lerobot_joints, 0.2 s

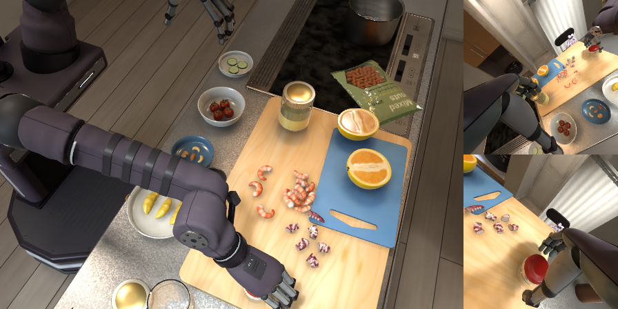R joints 2 69 9 38 -39 38 14, 880 -242 72, 2 0 -100, 100 1 2, 86, tips 15 -9 139, 21 92 140, 4 93 140, -12 94 136, -27 96 121. L joints -11 4 17 113 -49 46 50, 564 129 333, 0 0 -100, -100 0 0, 114, tips 15 24 137, 21 -109 141, 4 -109 141, -13 -110 136, -28 -111 118. Torso joints 534. Camera 920 -481 874, -23 52 -82, 91 41 0
{"right_j1.pos": 2.1, "right_j2.pos": 69.0, "right_j3.pos": 8.9, "right_j4.pos": 38.2, "right_j5.pos": -38.7, "right_j6.pos": 38.0, "right_j7.pos": 14.3, "right_grip.pos": 76, "right_thumb_x.pos": 15.3, "right_thumb_y.pos": -8.8, "right_thumb_z.pos": 139.1, "right_index_x.pos": 20.9, "right_index_y.pos": 92.4, "right_index_z.pos": 140.2, "right_middle_x.pos": 4.0, "right_middle_y.pos": 92.9, "right_middle_z.pos": 140.2, "right_ring_x.pos": -12.5, "right_ring_y.pos": 93.7, "right_ring_z.pos": 135.9, "right_little_x.pos": -27.1, "right_little_y.pos": 95.6, "right_little_z.pos": 120.7, "left_j1.pos": -10.6, "left_j2.pos": 4.3, "left_j3.pos": 17.1, "left_j4.pos": 112.9, "left_j5.pos": -48.7, "left_j6.pos": 45.8, "left_j7.pos": 50.4, "left_grip.pos": 100, "left_thumb_x.pos": 15.0, "left_thumb_y.pos": 24.4, "left_thumb_z.pos": 137.4, "left_index_x.pos": 21.1, "left_index_y.pos": -109.3, "left_index_z.pos": 140.6, "left_middle_x.pos": 3.9, "left_middle_y.pos": -109.3, "left_middle_z.pos": 140.5, "left_ring_x.pos": -12.6, "left_ring_y.pos": -110.0, "left_ring_z.pos": 135.9, "left_little_x.pos": -28.0, "left_little_y.pos": -111.1, "left_little_z.pos": 118.1, "t1.pos": 533.6}

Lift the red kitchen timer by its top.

{"right_j1.pos": 2.1, "right_j2.pos": 69.1, "right_j3.pos": 8.9, "right_j4.pos": 38.2, "right_j5.pos": -38.7, "right_j6.pos": 38.0, "right_j7.pos": 14.3, "right_grip.pos": 73, "right_thumb_x.pos": 15.3, "right_thumb_y.pos": -4.9, "right_thumb_z.pos": 139.0, "right_index_x.pos": 21.0, "right_index_y.pos": 89.0, "right_index_z.pos": 140.2, "right_middle_x.pos": 4.0, "right_middle_y.pos": 89.8, "right_middle_z.pos": 140.2, "right_ring_x.pos": -12.5, "right_ring_y.pos": 90.6, "right_ring_z.pos": 135.9, "right_little_x.pos": -27.1, "right_little_y.pos": 92.6, "right_little_z.pos": 120.7, "left_j1.pos": -10.6, "left_j2.pos": 4.3, "left_j3.pos": 17.1, "left_j4.pos": 112.9, "left_j5.pos": -48.7, "left_j6.pos": 45.8, "left_j7.pos": 50.4, "left_grip.pos": 100, "left_thumb_x.pos": 15.0, "left_thumb_y.pos": 24.4, "left_thumb_z.pos": 137.4, "left_index_x.pos": 21.1, "left_index_y.pos": -109.3, "left_index_z.pos": 140.6, "left_middle_x.pos": 3.9, "left_middle_y.pos": -109.3, "left_middle_z.pos": 140.5, "left_ring_x.pos": -12.5, "left_ring_y.pos": -110.0, "left_ring_z.pos": 135.9, "left_little_x.pos": -28.0, "left_little_y.pos": -111.1, "left_little_z.pos": 118.1, "t1.pos": 533.6}
